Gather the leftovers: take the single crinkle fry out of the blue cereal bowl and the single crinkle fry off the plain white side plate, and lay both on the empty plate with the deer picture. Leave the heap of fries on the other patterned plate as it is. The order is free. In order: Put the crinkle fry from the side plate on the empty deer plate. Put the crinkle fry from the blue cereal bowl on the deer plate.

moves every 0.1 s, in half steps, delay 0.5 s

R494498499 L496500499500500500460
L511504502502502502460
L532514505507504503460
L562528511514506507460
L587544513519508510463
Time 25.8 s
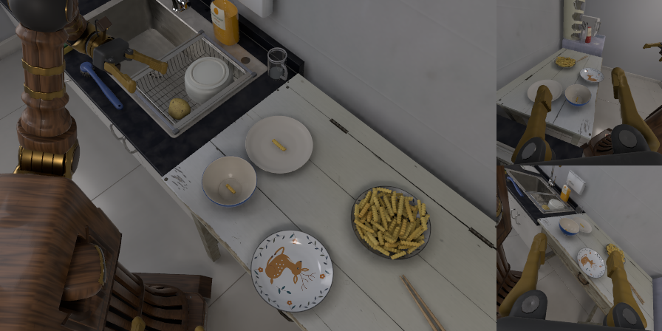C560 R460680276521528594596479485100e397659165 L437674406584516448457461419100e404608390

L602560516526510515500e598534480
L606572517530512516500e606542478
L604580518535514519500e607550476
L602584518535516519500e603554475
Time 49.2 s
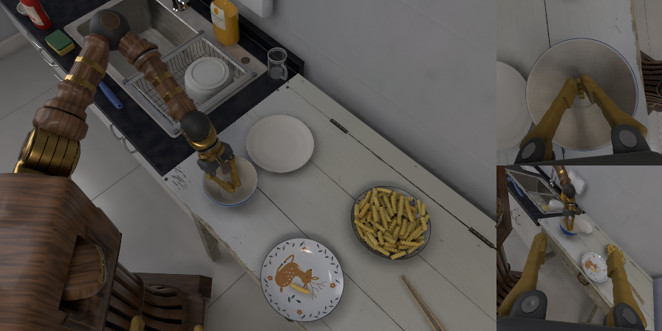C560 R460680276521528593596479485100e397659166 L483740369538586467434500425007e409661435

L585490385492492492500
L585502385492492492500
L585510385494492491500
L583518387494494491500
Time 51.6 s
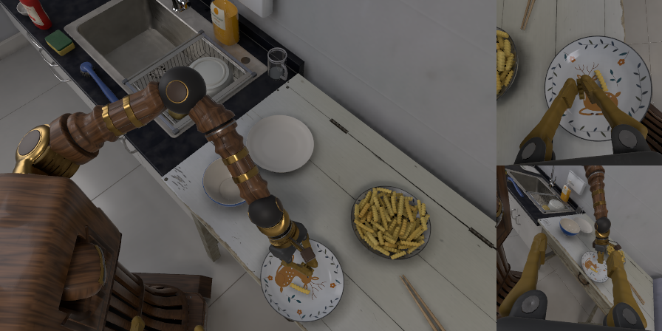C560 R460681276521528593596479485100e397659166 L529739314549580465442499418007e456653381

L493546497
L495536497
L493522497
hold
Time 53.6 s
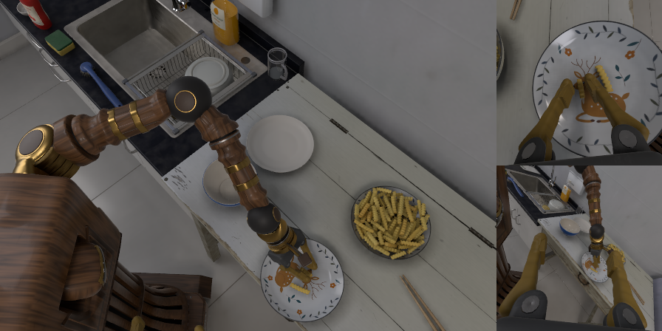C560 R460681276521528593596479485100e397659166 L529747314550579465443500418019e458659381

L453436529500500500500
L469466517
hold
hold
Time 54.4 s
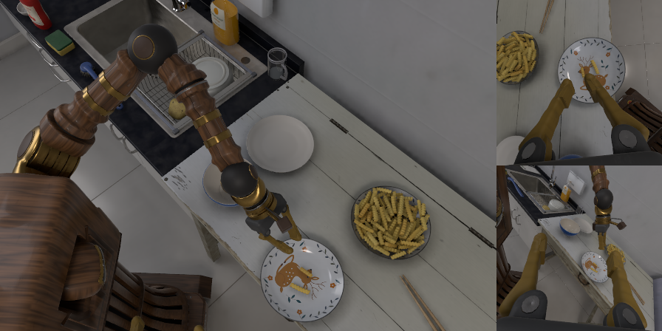C560 R460681276521528594596479485100e397659166 L517718323551579465443500418019e443638394

hold
hold
hold
hold
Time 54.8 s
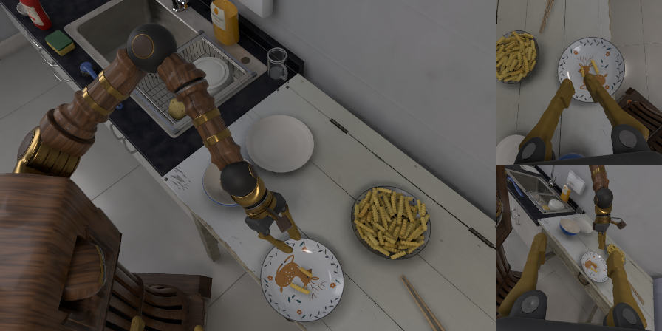C560 R460681276521528593596479485100e397659166 L516718323551579465443500418019e442638394

hold
L494500499
hold
hold
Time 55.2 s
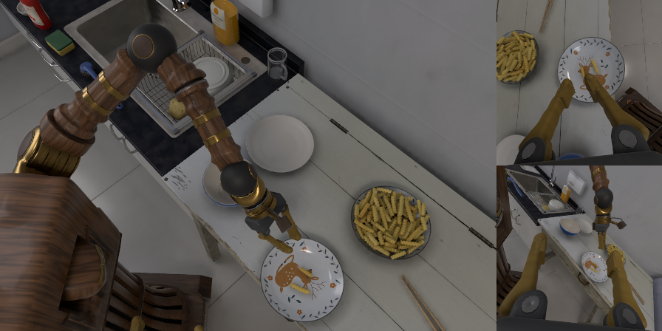C560 R460681276521528593596479485100e397659166 L516718323551579465443500418019e443638394

hold
hold
hold
hold
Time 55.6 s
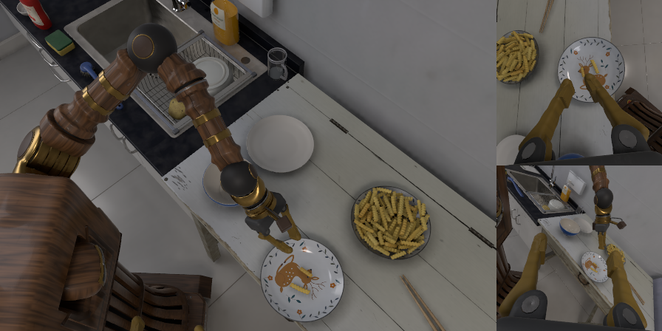C560 R460681276521528593596479485100e397659166 L516718323551579465443500418019e443638394

hold
hold
hold
hold
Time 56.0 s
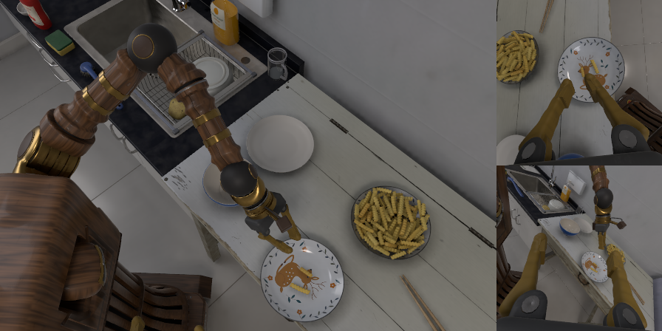C560 R460681276521528593596479485100e397659166 L516718323551579465443500418019e443638394

hold
hold
hold
hold
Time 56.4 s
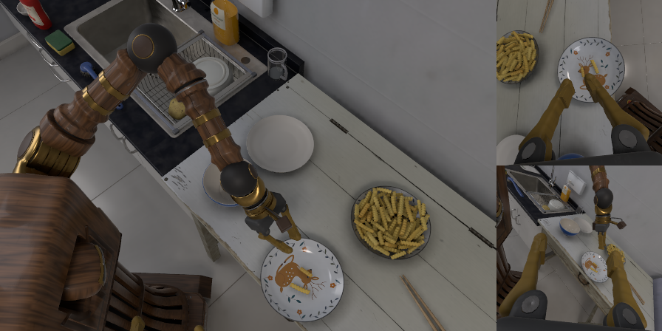C560 R460681276521528593596479485100e397659166 L516718323551579465443500418019e443638394

done
